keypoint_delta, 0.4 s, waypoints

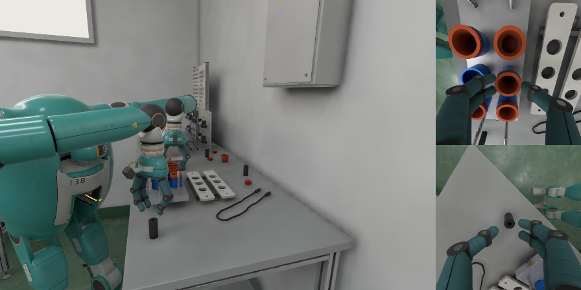R -166 296 555, -3 100 2, -89 -4 45, 33, tips 0 -25 145, 12 25 147, -12 25 147. L -168 288 866, -3 100 -1, 96 3 29, 41, tips 0 30 146, 12 -29 147, -12 -27 146. Base. Camera 390, 1 22 98, 100 -2 0

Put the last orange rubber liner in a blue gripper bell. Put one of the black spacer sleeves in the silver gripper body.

R500500500496500502504500498t500500500i500500500m500500499 L515466531512500510491499493t500506500i500494500m500492500 B500500500
